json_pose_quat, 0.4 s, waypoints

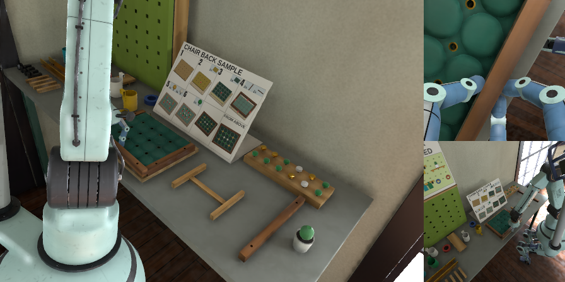R 236 205 50, 8 -21 -98, -96 26 -13, 18, tips 0 -21 146, 13 10 144, -9 11 144. Base. Camera -320 -393 678, 73 35 -59, 50 -86 12
{"arm": {"position": [0.236, 0.205, 0.050], "rotation": [0.032, 0.597, -0.795, 0.107], "gripper": 0.018, "thumb": [0.000, -0.021, 0.146], "index": [0.013, 0.010, 0.144], "middle": [-0.009, 0.011, 0.144]}, "base": [0.000, 0.000, 0.000]}

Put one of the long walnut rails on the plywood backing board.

{"arm": {"position": [0.235, 0.205, 0.045], "rotation": [0.031, 0.596, -0.795, 0.109], "gripper": 0.003, "thumb": [0.000, -0.013, 0.143], "index": [0.012, 0.007, 0.143], "middle": [-0.009, 0.001, 0.144]}}
